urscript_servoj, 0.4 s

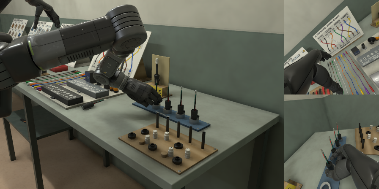R joints 119 31 -133 113 -134 92 19, 581 -250 852, 78 -1 -63, -2 -100 -1, 19, tips 16 23 125, 15 71 126, 6 43 74, -10 41 65, -21 39 59. L joints 114 72 -58 109 87 -103 35, 439 362 1104, 0 0 -100, -100 0 0, 96, tips 15 12 123, 21 -106 124, 4 -106 125, -13 -107 122, -28 -104 102. Torso joints 184. Base. Camera -113 -926 1197, 64 70 -32, 74 -68 0
servoj([2.0772, 0.5330, -2.3148, 1.9677, -2.3410, 1.6116, 0.3363]) # right
rq_move(205) # right
set_thumb([0.016, 0.023, 0.125]) # right
set_index([0.015, 0.071, 0.126]) # right
set_middle([0.006, 0.043, 0.074]) # right
set_ring([-0.010, 0.041, 0.065]) # right
set_little([-0.021, 0.039, 0.059]) # right
servoj([1.9882, 1.2490, -1.0065, 1.8988, 1.5164, -1.7921, 0.6091]) # left
rq_move(0) # left
set_thumb([0.015, 0.012, 0.123]) # left
set_index([0.021, -0.106, 0.124]) # left
set_middle([0.004, -0.106, 0.125]) # left
set_ring([-0.013, -0.107, 0.122]) # left
set_little([-0.028, -0.104, 0.102]) # left
set_torso([0.184])
set_base([0.000, 0.000, 0.0000])

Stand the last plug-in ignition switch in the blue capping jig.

servoj([2.1402, 0.5623, -2.2882, 2.0321, -2.2920, 1.6444, 0.3094]) # right
set_thumb([0.015, 0.023, 0.125]) # right
set_index([0.015, 0.070, 0.126]) # right
set_middle([0.006, 0.043, 0.073]) # right
set_ring([-0.010, 0.040, 0.066]) # right
set_little([-0.021, 0.039, 0.060]) # right
servoj([1.9885, 1.2496, -1.0062, 1.8998, 1.5170, -1.7923, 0.6094]) # left
set_base([0.000, 0.000, 0.0003])
